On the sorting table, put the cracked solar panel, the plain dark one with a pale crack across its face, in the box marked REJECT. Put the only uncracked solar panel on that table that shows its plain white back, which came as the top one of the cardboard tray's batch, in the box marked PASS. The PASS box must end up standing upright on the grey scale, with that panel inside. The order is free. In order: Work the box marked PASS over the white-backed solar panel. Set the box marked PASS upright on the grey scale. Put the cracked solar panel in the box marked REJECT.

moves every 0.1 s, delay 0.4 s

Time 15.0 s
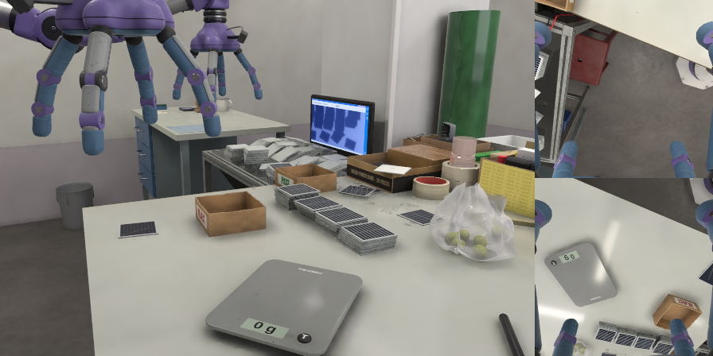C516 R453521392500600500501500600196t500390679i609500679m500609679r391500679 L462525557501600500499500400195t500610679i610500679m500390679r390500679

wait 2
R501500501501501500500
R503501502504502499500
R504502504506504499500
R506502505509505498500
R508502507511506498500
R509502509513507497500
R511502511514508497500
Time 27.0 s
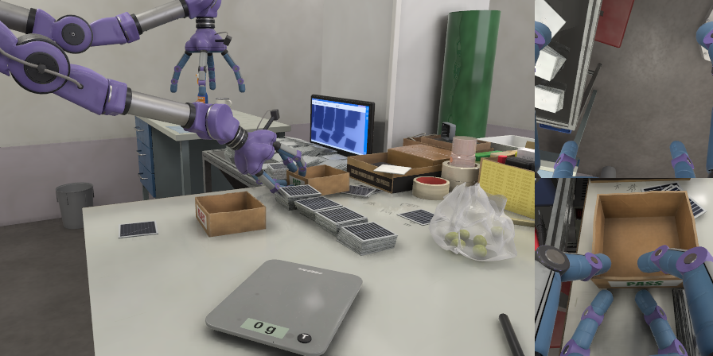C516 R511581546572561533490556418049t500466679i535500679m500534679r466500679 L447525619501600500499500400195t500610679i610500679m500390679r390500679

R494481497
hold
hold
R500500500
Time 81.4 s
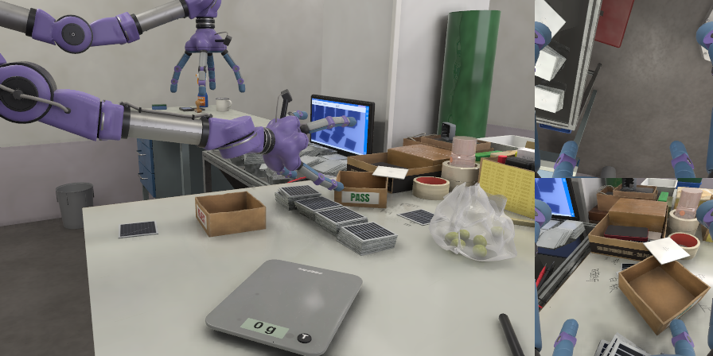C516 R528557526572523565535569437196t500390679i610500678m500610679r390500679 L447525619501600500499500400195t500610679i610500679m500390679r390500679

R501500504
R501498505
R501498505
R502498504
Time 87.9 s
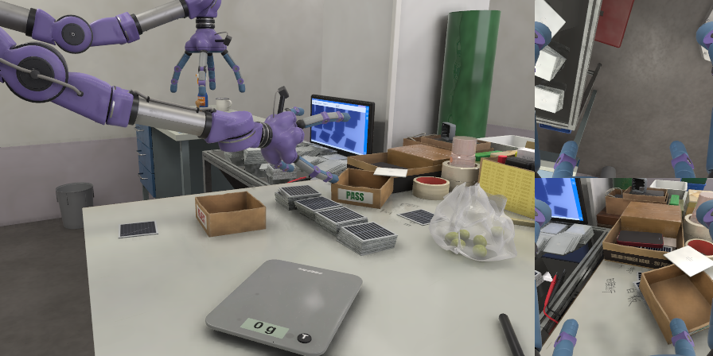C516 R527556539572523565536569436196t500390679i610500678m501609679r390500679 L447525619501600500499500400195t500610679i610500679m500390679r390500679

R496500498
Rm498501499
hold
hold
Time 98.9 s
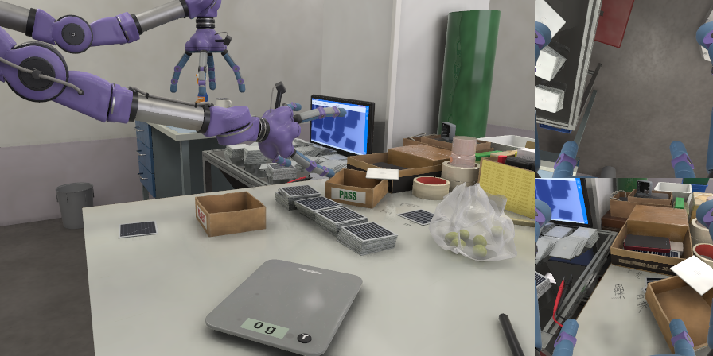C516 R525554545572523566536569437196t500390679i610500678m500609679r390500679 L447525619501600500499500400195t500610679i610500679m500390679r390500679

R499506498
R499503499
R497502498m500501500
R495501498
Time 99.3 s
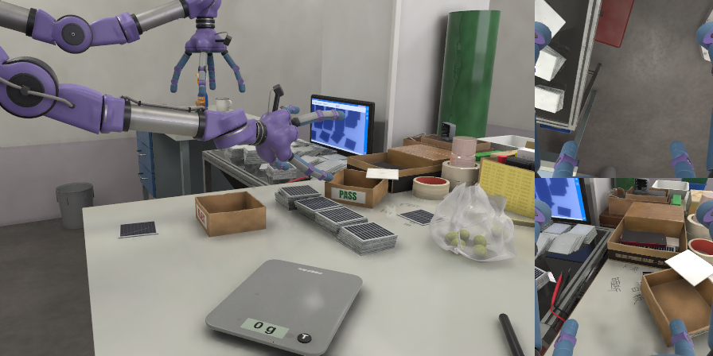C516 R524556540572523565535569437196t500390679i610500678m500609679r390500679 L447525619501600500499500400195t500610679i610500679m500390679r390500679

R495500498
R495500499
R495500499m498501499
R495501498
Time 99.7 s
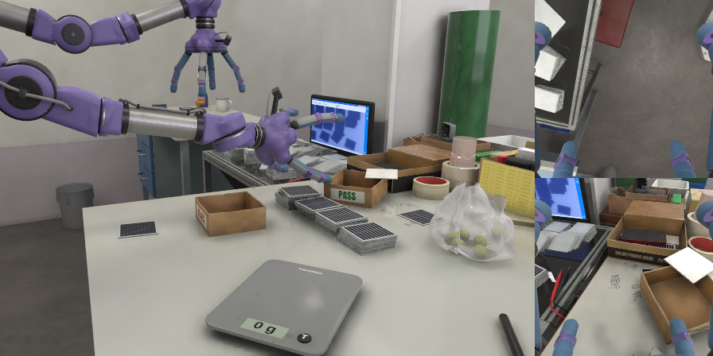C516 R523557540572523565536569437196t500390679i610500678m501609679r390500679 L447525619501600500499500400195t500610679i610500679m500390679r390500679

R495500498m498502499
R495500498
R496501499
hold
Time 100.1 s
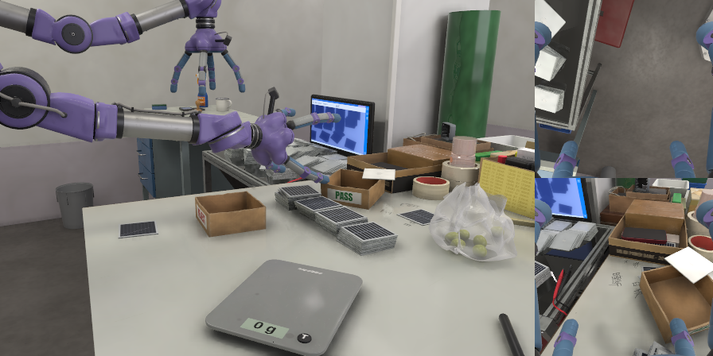C516 R521557539572523565536569437196t500390679i610500678m501609679r390500679 L447525619501600500499500400195t500610679i610500679m500390679r390500679

R499500500
Rm498503499
hold
R500501500
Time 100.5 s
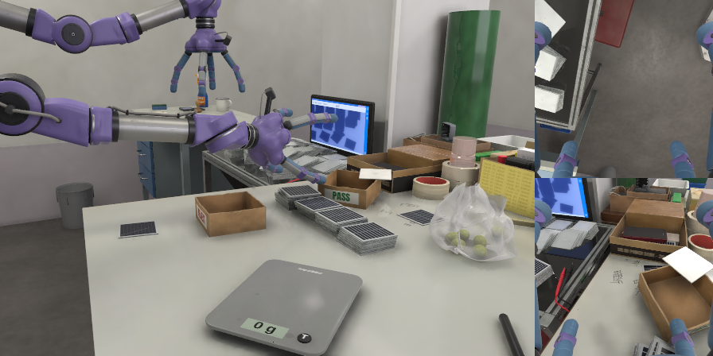C516 R519557538572523565536568436196t500390679i610500678m500609679r390500679 L447525619501600500499500400195t500610679i610500679m500390679r390500679

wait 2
R500498500
R500496500
R500494499
R501493497
R505495490m501499500
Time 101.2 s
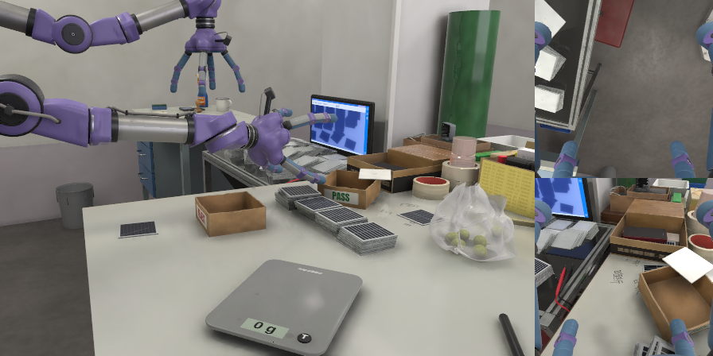C516 R519557538572523565536568436196t500390679i610500678m500609679r390500679 L447525619501600500499500400195t500610679i610500679m500390679r390500679

R508498484
R509501482
R508502484
R506505489
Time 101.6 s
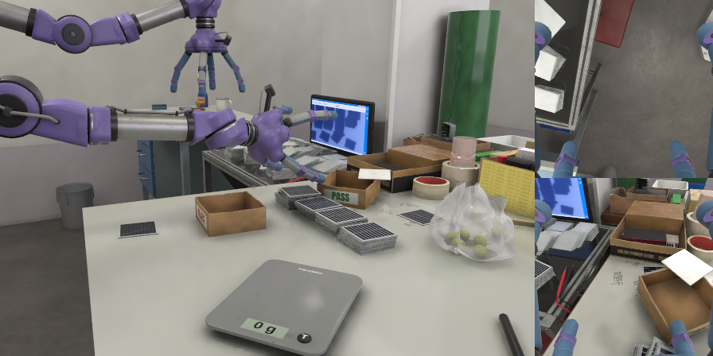C516 R519555538572523565535569437196t500390679i610500678m499611678r390500679 L447525619501600500499500400195t500610679i610500679m500390679r390500679

R504509493
R502510498
R501509500
R501506502
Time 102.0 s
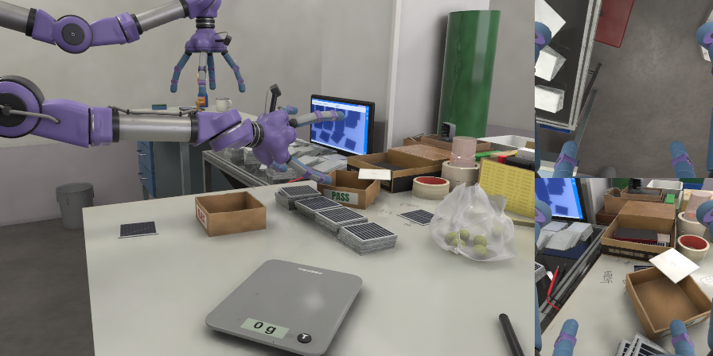C516 R522555531572523566536569437196t500390679i610500678m499610678r390500679 L447525619501600500499500400195t500610679i610500679m500390679r390500679

R502503504
R503499504
R503497503
R502497503
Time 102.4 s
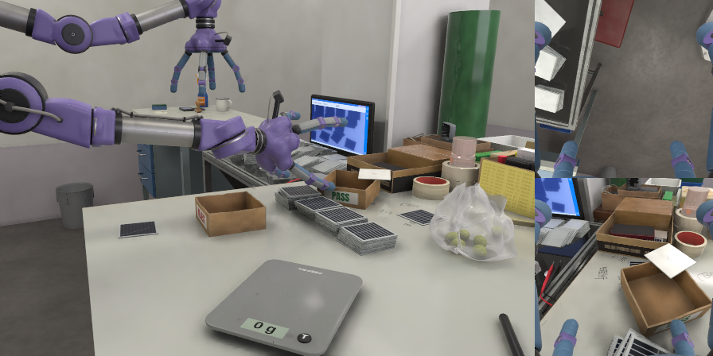C516 R524559529572523566536569437196t500390679i610500678m500610678r390500679 L447525619501600500499500400195t500610679i610500679m500390679r390500679

R502498504
R503498505
R504499505
R505499505
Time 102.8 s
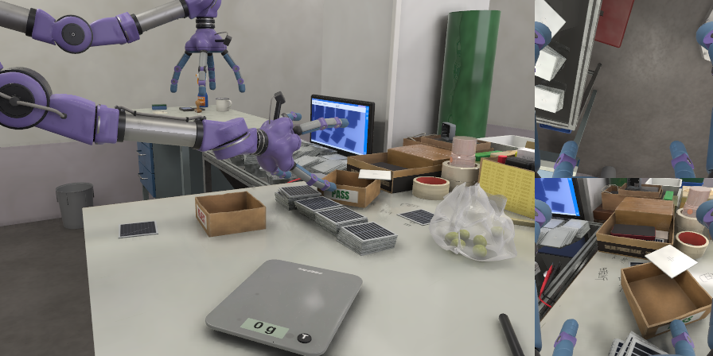C516 R525559531572523566536569437196t500390679i610500678m500610678r390500679 L447525619501600500499500400195t500610679i610500679m500390679r390500679

R505500505
R505499505
R504500506
R505499506
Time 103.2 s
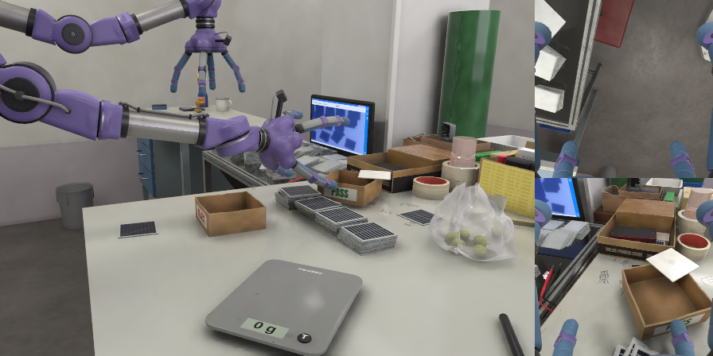C516 R526558533572523565535569437196t500390679i610500678m500610678r390500679 L447525619501600500499500400195t500610679i610500679m500390679r390500679

R504499505
hold
R501501501
hold
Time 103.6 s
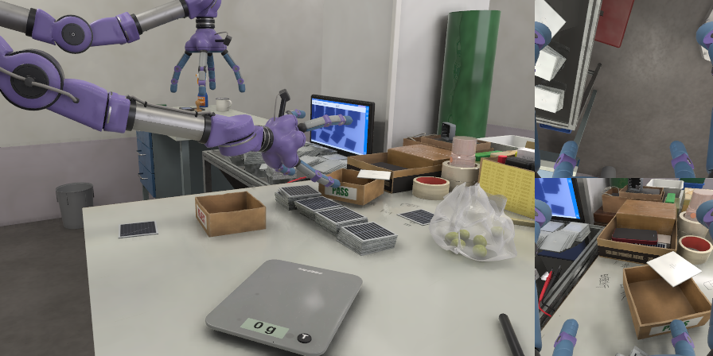C516 R528558535572523566536569437196t500390679i610500678m500610678r390500679 L447525619501600501499501400195t500610679i610500679m500390679r390500679

hold
hold
hold
hold
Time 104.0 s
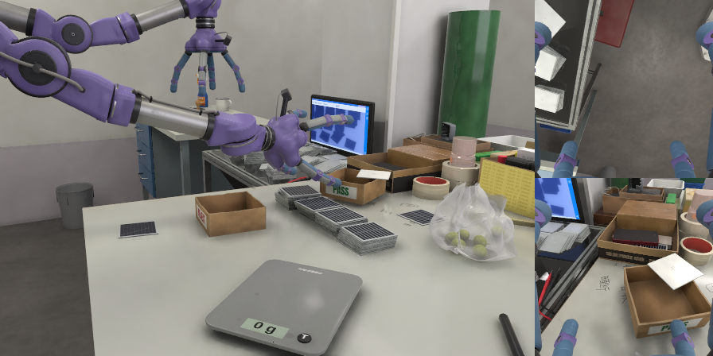C516 R529557536572523565535569437196t500390679i610500678m500610678r390500679 L447525619501600500499500400195t500610679i610500679m500390679r390500679

hold
R498496500
R497492501
R494491507
R492492516
R488496523
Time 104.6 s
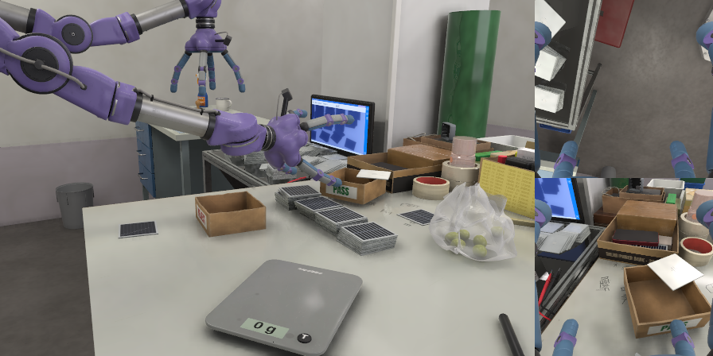C516 R529557537572523566535569437196t500390679i610500678m500610678r390500679 L447525619501600500499500400195t500610679i610500679m500390679r390500679

R488498525
R491503520
R494507513
R497506505
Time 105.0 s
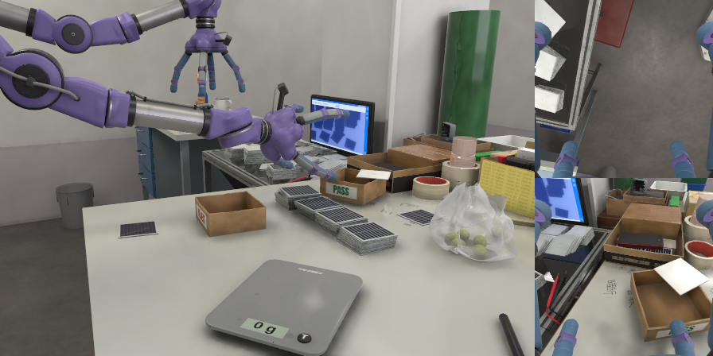C516 R526554541572523566535569437196t500390679i610500678m500610678r390500679 L447525619501600500499500400195t500610679i610500679m500390679r390500679

R499504502
R500503500
R500504500
R499503502
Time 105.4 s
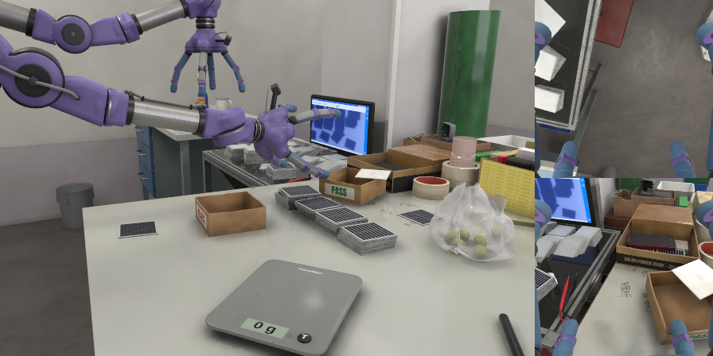C516 R522556548572523565535569437196t500390679i610500678m500610678r390500679 L447525619501600500499500400195t500610679i610500679m500390679r390500679

R499502504m500500501
R498501506
R498500506
R498500506m499500500
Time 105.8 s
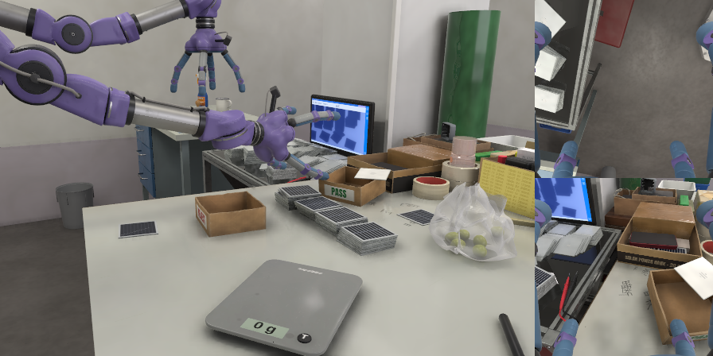C516 R522557548572523565536569437196t500390679i610500678m500610678r390500679 L447525619501600500499500400195t500610679i610500679m500390679r390500679

R498501506m498500500
R497501506500499500500
R497500507
R496500507
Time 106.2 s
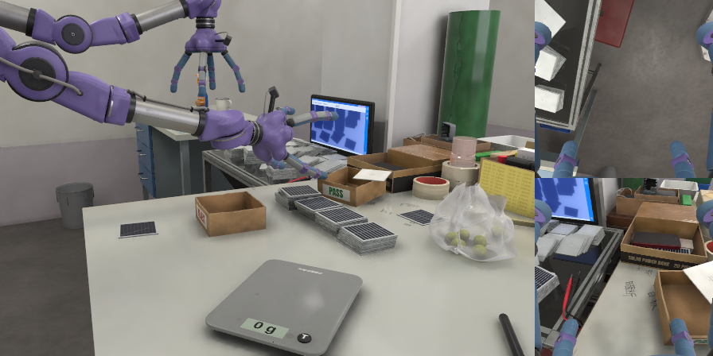C516 R521557551572523566536569437196t500390679i610500678m501610679r390500679 L447525619501600500499500400195t500610679i610500679m500390679r390500679

R496500507m498500499
R496501507500499500500
R496501508m499501499
R496500508
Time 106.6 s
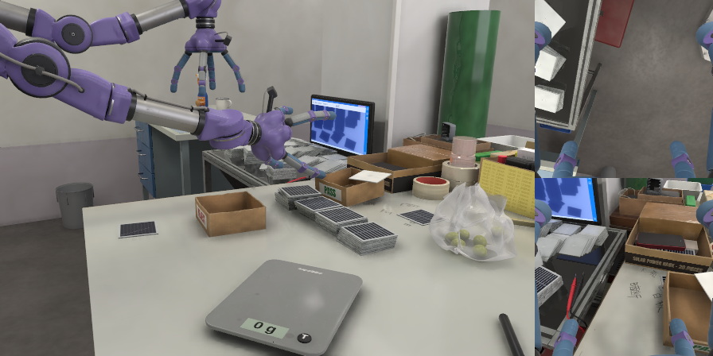C516 R520557553571523566536568437196t500390679i610500678m500610679r390500679 L447525619501600500499500400195t500610679i610500679m500390679r390500679

R496500507501499501500
R498500504
Rm499501500
hold
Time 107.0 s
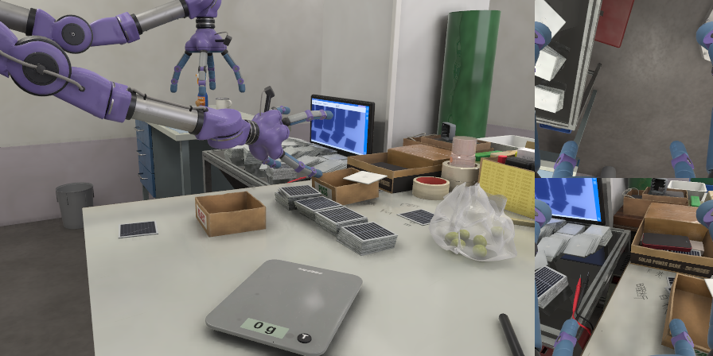C516 R518557556571523567537568437196t500390679i610500678m500609679r390500679 L447525619501600500499500400195t500610679i610500679m500390679r390500679

hold
hold
R500497499
R500494498
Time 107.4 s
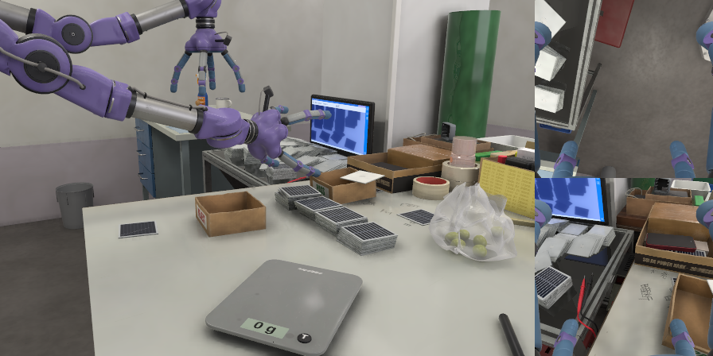C516 R517557558570523567537569437196t500390679i610500678m500610679r390500679 L447525619501600500499500400195t500610679i610500679m500390679r390500679

R500491496
R502491490500501500500m500499500
R508494477
R514498465m501500500
R516500461
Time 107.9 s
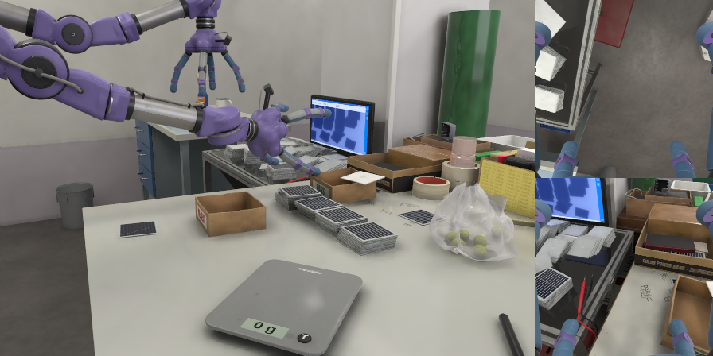C516 R517556557570524567537569438196t500390679i610500678m499610679r390500679 L447525619501600500499500400195t500610679i610500679m500390679r390500679

R516499462501501499500
R517500462
R517502463500501500500
R513505473
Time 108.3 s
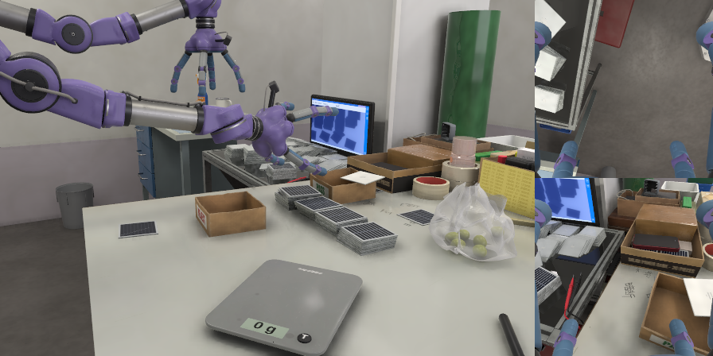C516 R523554545571524567536569437196t500390679i610500678m500610679r390500679 L447525619501600500499500400195t500610679i610500679m500390679r390500679

R506509487
R503512496
R502512499
R500507502
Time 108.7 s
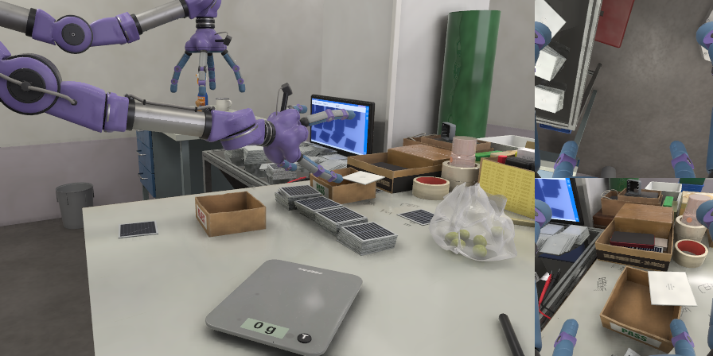C516 R529554531572523566536569437196t500390679i610500678m500610679r390500679 L447525619501600500499500400195t500610679i610500679m500390679r390500679

R498502504
R498501505
R498501505
R497499507
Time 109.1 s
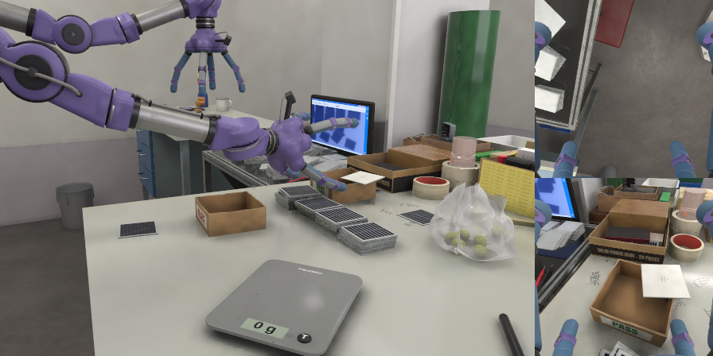C516 R530559529572523566536569437196t500390679i610500678m500610679r390500679 L447525619501600500499500400195t500610679i610500679m500390679r390500679

R496498508
R497498508
R497498508
R496499508
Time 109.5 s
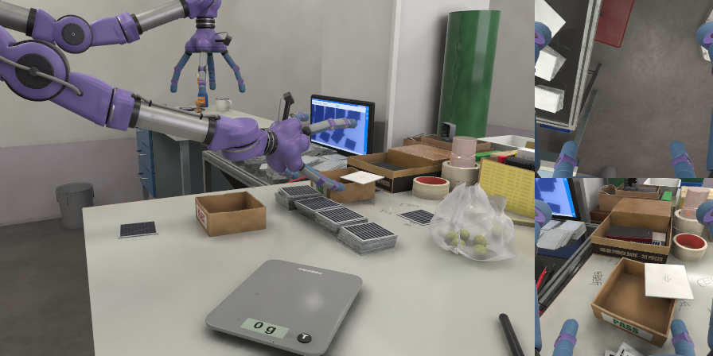C516 R529559531572523566536569437196t500390679i610500678m500610679r390500679 L447525619501600500499500400195t500610679i610500679m500390679r390500679

R495500509
R496500509
R495500510
R495500511
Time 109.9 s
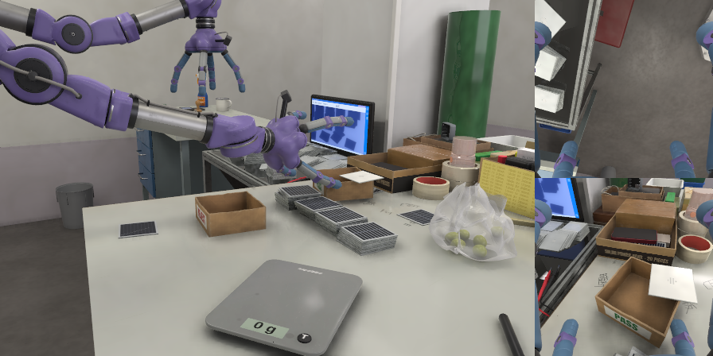C516 R528558535572523566536569437196t500390679i610500678m500610679r390500679 L447525619501600500499500400195t500610679i610500679m500390679r390500679

R495500511
R496499510
R496500509
R496500510
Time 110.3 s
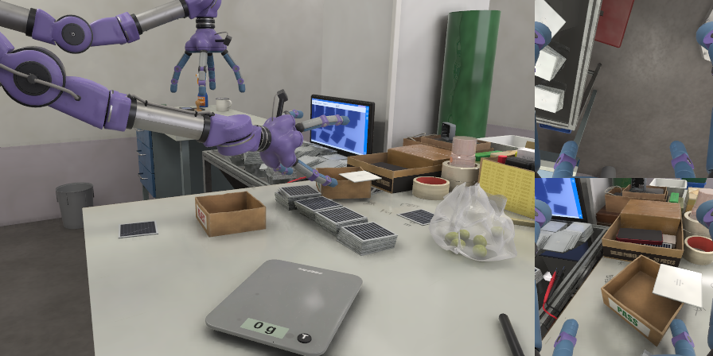C516 R526558539572523566536569437196t500390679i610500678m500610679r390500679 L447525619501600500499500400195t500610679i610500679m500390679r390500679

R496500511
R496500510
R496500509
R496500509
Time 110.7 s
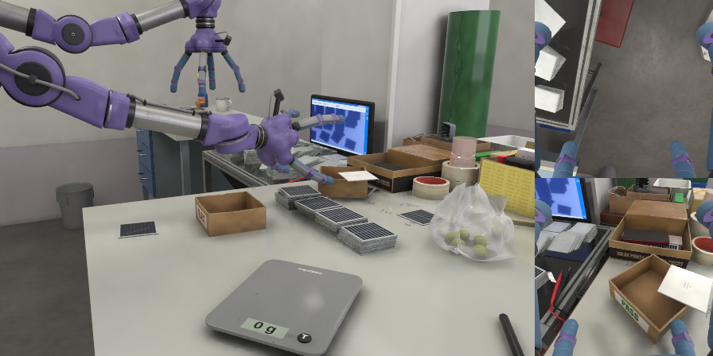C516 R524558543572523566535569437196t500390679i610500678m500610679r390500679 L447525619501600500499500400195t500610679i610500679m500390679r390500679

R496500509
R497499506
hold
hold
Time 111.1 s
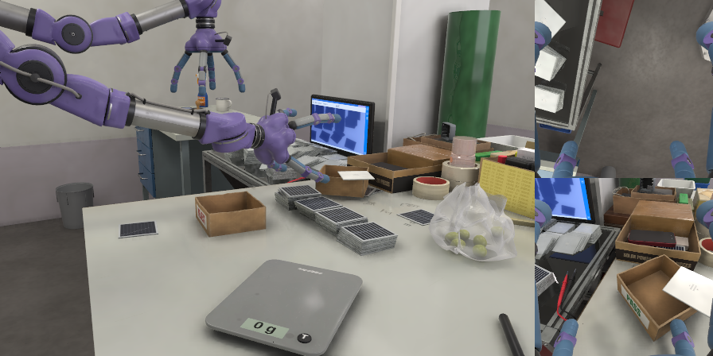C516 R522558547572523566536569437196t500390679i610500678m500610679r390500679 L447525619501600500499500400195t500610679i610500679m500390679r390500679

hold
R498497501
R496494501
R496492503
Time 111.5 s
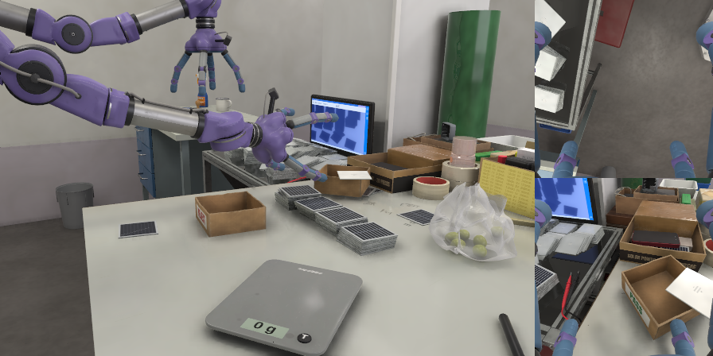C516 R521558549572523566536569437196t500390679i610500678m500610679r390500679 L447525619501600500499500400195t500610679i610500679m500390679r390500679

R497492505
R497493508
R497495510
R497498511500499500500
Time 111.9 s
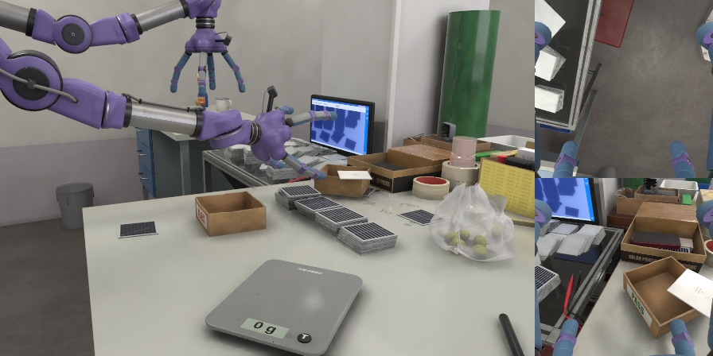C516 R520556550572523566535569437196t500390679i610500678m500610679r390500679 L447525619501600500499500400195t500610679i610500679m500390679r390500679

R498501512500498500500
R499504508
R499506504
R500507501
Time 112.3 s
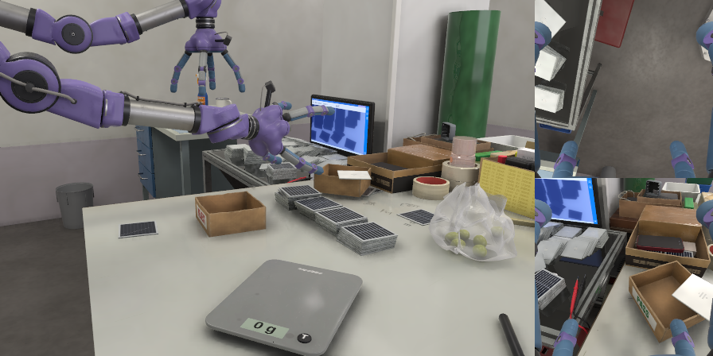C516 R519554553572523566536569437196t500390679i610500678m500610679r390500679 L447525619501600500499500400195t500610679i610500679m500390679r390500679

R500507500
R498505501
R496502503
R495501505500499500500
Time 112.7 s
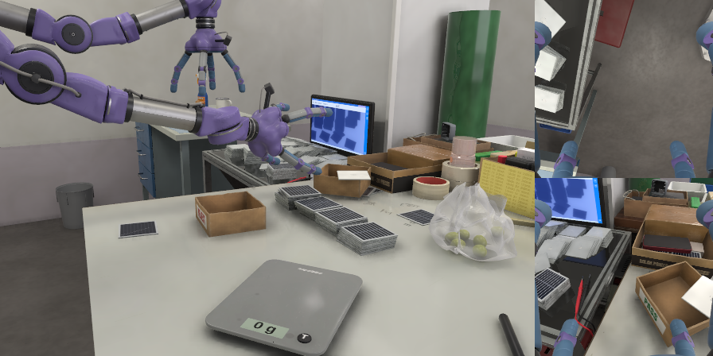C516 R518556556571523567537569437196t500390679i610500678m500610679r390500679 L447525619501600500499500400195t500610679i610500679m500390679r390500679

R494501504
R493501504500499500500m498501500
R493502505
R493501506
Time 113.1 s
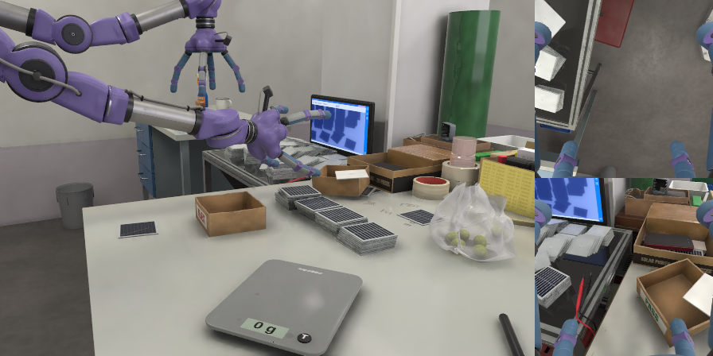C516 R517557557571523567537569437196t500390679i610500678m501609679r390500679 L447525619501600500499500400195t500610679i610500679m500390679r390500679

R491501507501499501500
R490501508501498501500
R490501508m497501499
R490500507500499500500
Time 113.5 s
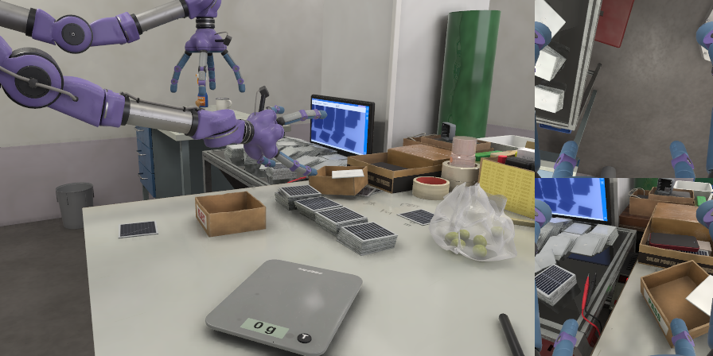C516 R514557559570523568538568437196t500390679i610500678m501610679r390500679 L447525619501600500499500400195t500610679i610500679m500390679r390500679

R490499506500498500500
R491499506m498500500
R491500507501499500500
R490499507501499500500
